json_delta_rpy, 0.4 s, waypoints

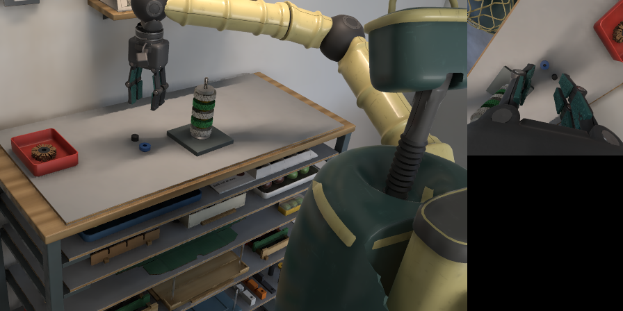R 660 226 159, 0 0 -100, 74 67 0, 48. Camera -475 659 756, 73 -45 -52, -46 -88 12

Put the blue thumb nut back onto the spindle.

{"arm": {"position": {"x": -0.8, "y": -0.8, "z": -60.9}, "rotation": {"roll": 0.0, "pitch": 0.0, "yaw": 27.4}}}
